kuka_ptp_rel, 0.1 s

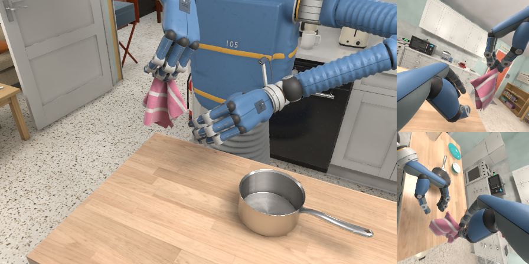R joints 135 14 63 98 -83 -61 25, 671 -11 342, 19 -44 -88, 70 68 -19, 0, tips 28 70 197, 37 94 199, 7 85 200, -22 84 194. L joints 102 58 51 128 -29 36 -3, 644 94 180, 27 -84 -47, -95 -16 -26, 42, tips 27 -41 197, 36 -109 199, 7 -109 199, -22 -108 194. Torso joints 329. Camera 1427 462 737, -74 -36 -57, -43 90 1

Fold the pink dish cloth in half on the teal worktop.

L: PTP_REL {A1 4.40, A2 -1.24, A3 -1.33, A4 -1.51, A5 7.05, A6 -4.39, A7 -3.96}
L: GRIP(40.6)
L: SET_index({index_x 1.0, index_y -1.2, index_z -0.7})
